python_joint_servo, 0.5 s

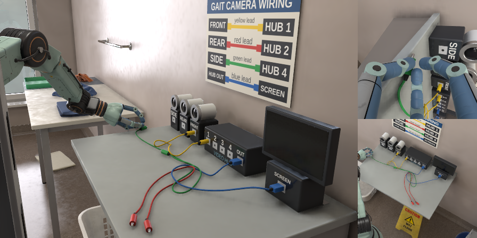R joints -46 58 72 85 -55 -19, 630 391 26, 88 -23 -42, 21 -61 76, 8, tips 0 -12 145, 10 6 145, -10 5 145. Torso joints 287. Base. Camera 166 -791 427, 45 84 -29, 88 -47 0
arm.servo_j([-0.796, 1.014, 1.253, 1.482, -0.967, -0.327])
arm.gripper.move(0.008)
arm.move_thumb(0.000, -0.012, 0.145)
arm.move_index(0.010, 0.006, 0.145)
arm.move_middle(-0.010, 0.005, 0.145)
torso.move(0.287)
base.move(0.000, 0.000, 0.000)

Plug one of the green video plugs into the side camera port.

arm.servo_j([-0.829, 1.134, 1.094, 1.511, -1.104, -0.457])
arm.gripper.move(0.013)
arm.move_thumb(0.000, -0.014, 0.147)
arm.move_index(0.013, 0.007, 0.146)
arm.move_middle(-0.013, 0.007, 0.147)
